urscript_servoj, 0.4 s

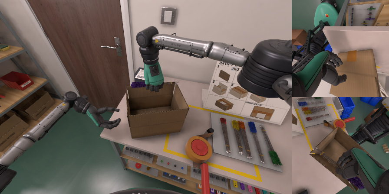R joints 90 14 -92 70 -92 98 42, 534 -48 1061, 52 2 -85, -82 -28 -50, 11, tips 15 34 125, 21 61 125, 4 59 125, -13 56 122, -27 57 109. L joints 24 38 -28 76 -79 88 -56, 442 142 928, 16 -99 -3, 54 6 84, 36, tips 15 -21 124, 21 -72 125, 4 -72 125, -12 -73 122, -28 -74 109. Torso joints 372. Base. Head 0 45. Camera 91 -1 1431, 69 0 -72, 0 -100 0
servoj([1.5764, 0.2416, -1.5974, 1.2218, -1.5994, 1.7104, 0.7299]) # right
rq_move(225) # right
set_thumb([0.015, 0.034, 0.125]) # right
set_index([0.021, 0.061, 0.125]) # right
set_middle([0.004, 0.059, 0.125]) # right
set_ring([-0.013, 0.056, 0.122]) # right
set_little([-0.027, 0.057, 0.109]) # right
servoj([0.4240, 0.6552, -0.4893, 1.3228, -1.3768, 1.5358, -0.9687]) # left
rq_move(159) # left
set_thumb([0.015, -0.021, 0.124]) # left
set_index([0.021, -0.072, 0.125]) # left
set_middle([0.004, -0.072, 0.125]) # left
set_ring([-0.012, -0.073, 0.122]) # left
set_little([-0.028, -0.074, 0.109]) # left
set_torso([0.372])
set_base([0.000, 0.000, 0.0000])
set_head([-0.0004, 0.7857])

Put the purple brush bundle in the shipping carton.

servoj([1.5168, 0.1683, -1.6610, 1.1516, -1.6636, 1.6583, 0.7657]) # right
rq_move(255) # right
set_thumb([0.014, 0.050, 0.119]) # right
set_index([0.021, 0.052, 0.122]) # right
set_middle([0.004, 0.056, 0.123]) # right
set_ring([-0.012, 0.053, 0.121]) # right
servoj([0.4243, 0.6547, -0.4899, 1.3241, -1.3777, 1.5351, -0.9670]) # left
rq_move(160) # left
